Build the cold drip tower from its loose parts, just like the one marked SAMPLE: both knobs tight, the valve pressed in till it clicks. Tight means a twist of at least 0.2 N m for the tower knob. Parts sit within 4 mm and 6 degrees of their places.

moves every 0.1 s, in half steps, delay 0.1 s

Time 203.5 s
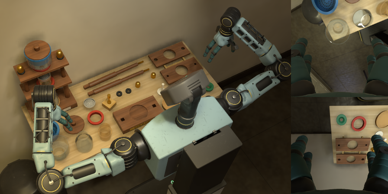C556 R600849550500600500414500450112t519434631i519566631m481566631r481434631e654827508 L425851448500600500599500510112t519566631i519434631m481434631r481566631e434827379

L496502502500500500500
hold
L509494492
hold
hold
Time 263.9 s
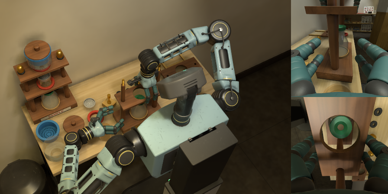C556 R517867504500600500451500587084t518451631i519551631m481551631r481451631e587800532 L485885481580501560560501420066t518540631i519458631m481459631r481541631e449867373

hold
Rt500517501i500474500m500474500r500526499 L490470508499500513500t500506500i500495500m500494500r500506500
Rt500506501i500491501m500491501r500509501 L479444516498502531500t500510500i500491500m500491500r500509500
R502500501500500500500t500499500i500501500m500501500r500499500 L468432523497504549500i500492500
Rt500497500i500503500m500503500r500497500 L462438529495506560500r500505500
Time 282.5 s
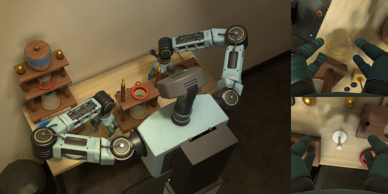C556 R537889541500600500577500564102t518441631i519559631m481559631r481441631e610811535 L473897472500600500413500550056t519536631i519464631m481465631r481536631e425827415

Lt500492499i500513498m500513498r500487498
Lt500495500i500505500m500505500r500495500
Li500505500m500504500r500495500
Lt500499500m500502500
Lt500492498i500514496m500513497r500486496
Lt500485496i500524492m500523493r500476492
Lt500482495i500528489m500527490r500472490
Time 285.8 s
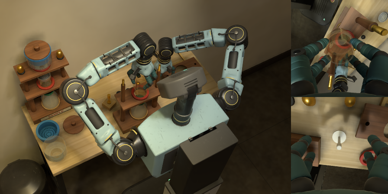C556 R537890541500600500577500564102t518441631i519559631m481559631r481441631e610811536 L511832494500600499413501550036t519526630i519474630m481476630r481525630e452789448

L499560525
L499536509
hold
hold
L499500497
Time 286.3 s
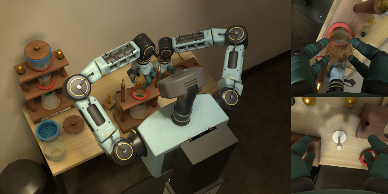C556 R537889541500600500577500564102t518441631i519559631m481559631r481441631e610811535 L511842501500600499413500550036t519526630i519474630m481476630r481525630e453793453

hold
Rt500505500i500494500m500494500r500505500 L499500497
Rt500511500i500488500m500488500r500511500 L499504497
R501502498t500511500i500489500m500489500r500511500 L498510499501500498500
R501514498t500511500i500489500m500489500r500511500 L498514499
R499530497502498501500t500511500i500489500m500489500r500511500 L499516497
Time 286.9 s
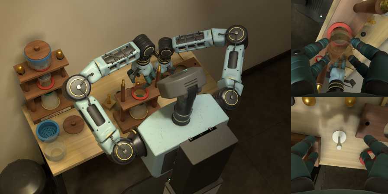C556 R537890541500600500577500564083t518451631i519550631m481550631r481449631e610811535 L511843501500600500413500550036t519526630i519474630m481476630r481525630e452793453

R499540497t500511500i500489500m500489500r500511500 L499518497
R499544497t500511500i500489500m500489500r500511500 L499520497
R501532498t500512500i500488500m500488500r500511500 L499526497
R499518497500500500500t500512500i500488500m500488500r500512500 L499530497
Rt500508500i500488500m500488500r500512500 L499536497
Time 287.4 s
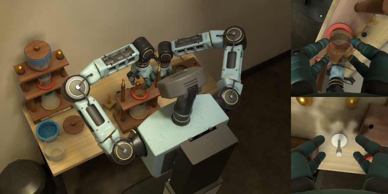C556 R537896541500600500576500565051t518468632i519535631m481535631r481464632e609813537 L511847501501600500413501550036t519526630i519474630m481476630r481525630e451795453

Rt500506500i500494500m500494500r500506500 L500540496e497510505
Ri500494500m500494500r500506500 L501538498
Rt500504499i500495499m500495499r500505499 L499532497
Rt500508498i500489497m500489497r500512497
Rt500500499i500499500m500499500r500502500 L500510496
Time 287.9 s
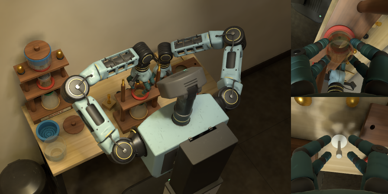C556 R537897541500600500576500565029t518478631i519523631m481523631r481476631e608814537 L511855501501600500413501550036t519526630i519474630m481476630r481525630e450797454

Rt500498500
Rt500496501
Rr500498500
hold
Lt499486496
hold
hold
R499498497 L499500497
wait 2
Rt500505500i500495500m500495500r500505500 Lt500493498i500514496m500514496r500486496
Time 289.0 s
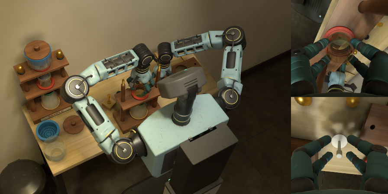C556 R537897541500600500576500565028t518478631i519521631m481521631r481478631e608814537 L511856501501600500413501550036t519526630i519474630m481476630r481525630e450798454

Lt500501500i500500501m500501500r500501500
Rt500505500i500494500m500494500 Lt500502500i500498500m500498500r500502500
Rt500505500i500494500m500494500r500505500 Lt500504500i500496500m500496500r500504500
Rt500505500i500495500m500495500r500505500 Lt500510500i500489499m500488500r500511500
Rt500505500i500494500m500494500 Lt499513501i500487500m500486500r500514500
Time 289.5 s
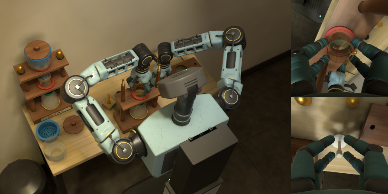C556 R537897541500600500576500565014t518485631i519514631m481514631r481484631e608814537 L511856501501600500413501550043t519530630i519471631m481472631r481529631e450798454

Rt500505500i500494500m500494500r500505500 L499500497t499508501i500491500m500490500r500509500
Rt500505500i500494500m500499500r500499500 Lt499502500i500496500
Rt500505500i500494500m500500499r500499500 Lt500499500m500499500
Rt500505500
Rt500502499i500496498m500493498r500506498
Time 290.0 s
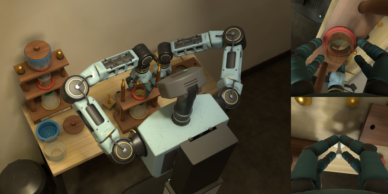C556 R537897541500600500576500565000t518492631i519507632m481513632r481485631e608814537 L511856501501600500413501550062t519539631i519461631m481461631r481539631e450798454

Rt500508495i500486492m500482493r500517493
R499486497t500515491i500475484m500472485r500528486 L499486497
R499462497t500520487i500470478m500466478r500534479 L499464497
R499430497t500519488 L480440502500488500500
R499398497e514462485 L447422508500466500500
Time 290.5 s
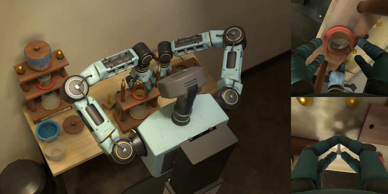C556 R537896541500600500576500565000t518494630i519504630m481510631r481487631e609813536 L511855501501600500413501550062t519539631i519461631m481461631r481539631e450797454

R499374497501496498500 L411424518500444500500e476478454
R498360496501490498500 L382440524500428500500e470486448
R488358493501484498500 L364466527499418502500e466496450
R471362486498480499500 L357492527499408502500e465506457
R450370478498474499500 L358520529499404502500e464516463
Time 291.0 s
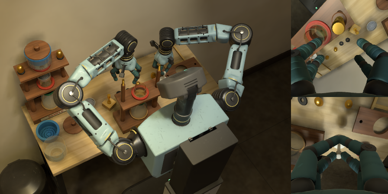C556 R536870541499600501573500568000t518495629i519504630m481509631r481487631e612805533 L492842505501600500401501512062t519539631i519461631m481461631r481539631e446794446

R430380469498466499500 L363550529499406502500e466524471
R414390461500460500500 L375580524501412503500
R405398452500458500500 L393606521501420503500
R406402443500458500500 L412624516501430503500
R413402431500458500500 L430636513501440503500e477548503
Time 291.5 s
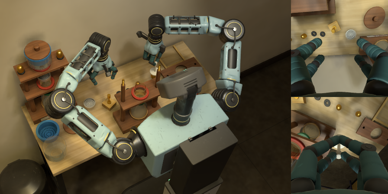C556 R522848535500600501555500583000t518495629i519504630m481509631r481487631e600796531 L468854511501600500411501454062t519539631i519461631m481461631r481539631e439799440

R426404420500456500500 L444644509501446503500e483548509
R441404407500456500500 L452648507501450503500e486550515
R457408399500456500500 L458650505501454503500e489556519
R471414391500456500500 L460652505501456503500e491560523
R480440391498454499500 L465644505502458501500e495558525
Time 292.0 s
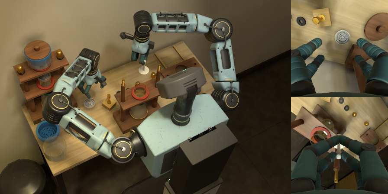C556 R509829518500600501529499596000t518495629i519504630m481509631r481487631e585789525 L457882513500600500433500426062t519539631i519461631m481461631r481539631e435809441

R487474395497456501500 L469628505502462501500
R492516414497460501500 L479598504502472501500
R497552442497470501500 L488562500
R499560469500480500500
R502546485
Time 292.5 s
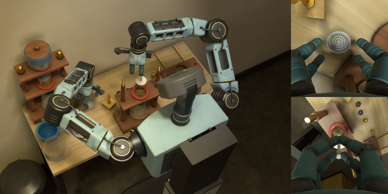C556 R506827502500600501504499600000t518495629i519504630m481509631r481487631e579786521 L451902514500600500449500414062t519539631i519461631m481461631r481539631e435818445

hold
R504508498
hold
hold
hold
hold
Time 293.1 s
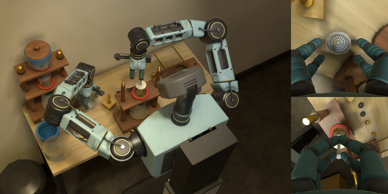C556 R506833501500600501500499600000t518495629i519504630m481509631r481487631e578787522 L451903514500600500450500414062t519539631i519461631m481461631r481539631e434819445

L503498499
R504498500e504496498 L503498502
hold
hold
R503500499 L503498499
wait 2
R501504498 L503514499500498500500
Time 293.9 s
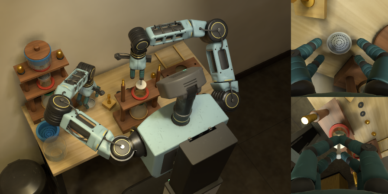C556 R506833501500600501500499600000t518495629i519504630m481509631r481487631e579787522 L452903515500600500450500414062t519539631i519461631m481461631r481539631e435819446

R500510500499500502500 L503530499
R499516502 L503542499
R501518503 L503544499
R503520499 L503532499
R504520498
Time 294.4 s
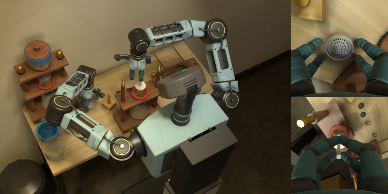C556 R506835501500600500500500600000t518495629i519504630m481509631r481487631e579788523 L452909515500600500450500413062t519539631i519461631m481461631r481539631e435822447

R504526498 L502506497
R503532499
R503546499
R501558498
R501564498
